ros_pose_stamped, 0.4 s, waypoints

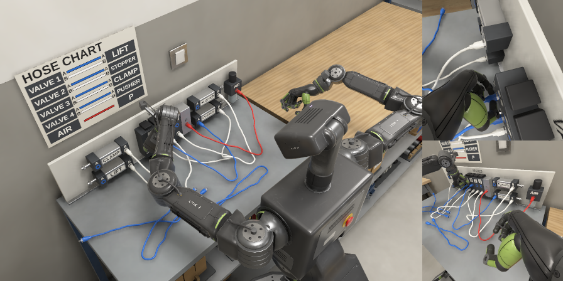R 366 -339 182, -18 65 -74, 96 26 0, 14, tips 17 27 106, 17 68 108, 6 43 74, -10 40 66, -21 39 60. L 681 94 100, 49 -41 -77, 8 -86 50, 2, tips 17 -34 106, 20 -58 109, 7 -45 63, -10 -43 56, -22 -42 51. Base. Camera -285 616 1147, 55 -46 -70, -67 -74 -4
right_pose: {position: {x: 0.3658, y: -0.3392, z: 0.1816}, orientation: {x: -0.566, y: -0.741, z: -0.219, w: 0.287}}
right_gripper: {position: 0.0137}
right_thumb: {thumb_x: 0.0171, thumb_y: 0.0267, thumb_z: 0.1064}
right_index: {index_x: 0.0174, index_y: 0.0675, index_z: 0.1076}
right_middle: {middle_x: 0.0062, middle_y: 0.0434, middle_z: 0.0742}
right_ring: {ring_x: -0.0099, ring_y: 0.0401, ring_z: 0.0664}
right_little: {little_x: -0.0214, little_y: 0.0388, little_z: 0.0598}
left_pose: {position: {x: 0.6807, y: 0.0938, z: 0.0997}, orientation: {x: 0.936, y: 0.102, z: 0.234, w: 0.242}}
left_gripper: {position: 0.0019}
left_thumb: {thumb_x: 0.0166, thumb_y: -0.0344, thumb_z: 0.1061}
left_index: {index_x: 0.0201, index_y: -0.0579, index_z: 0.1085}
left_middle: {middle_x: 0.0067, middle_y: -0.0447, middle_z: 0.0627}
left_ring: {ring_x: -0.0098, ring_y: -0.0434, ring_z: 0.0563}
left_little: {little_x: -0.0217, little_y: -0.0415, little_z: 0.0512}
base: {forward: 0.0000, left: 0.0000, turn_left: 0.000}

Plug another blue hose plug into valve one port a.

right_pose: {position: {x: 0.3653, y: -0.3392, z: 0.1818}, orientation: {x: -0.566, y: -0.741, z: -0.219, w: 0.286}}
right_gripper: {position: 0.0141}
right_thumb: {thumb_x: 0.0171, thumb_y: 0.0259, thumb_z: 0.1060}
right_index: {index_x: 0.0176, index_y: 0.0679, index_z: 0.1075}
right_middle: {middle_x: 0.0062, middle_y: 0.0435, middle_z: 0.0742}
right_ring: {ring_x: -0.0099, ring_y: 0.0401, ring_z: 0.0663}
right_little: {little_x: -0.0206, little_y: 0.0388, little_z: 0.0593}
left_pose: {position: {x: 0.6796, y: 0.0938, z: 0.1013}, orientation: {x: 0.936, y: 0.102, z: 0.236, w: 0.242}}
left_gripper: {position: 0.0149}
left_thumb: {thumb_x: 0.0173, thumb_y: -0.0252, thumb_z: 0.1060}
left_index: {index_x: 0.0161, index_y: -0.0697, index_z: 0.1071}
left_middle: {middle_x: 0.0057, middle_y: -0.0431, middle_z: 0.0741}
left_ring: {ring_x: -0.0098, ring_y: -0.0414, ring_z: 0.0623}
left_little: {little_x: -0.0209, little_y: -0.0389, little_z: 0.0591}
base: {forward: -0.0001, left: 0.0000, turn_left: 0.000}
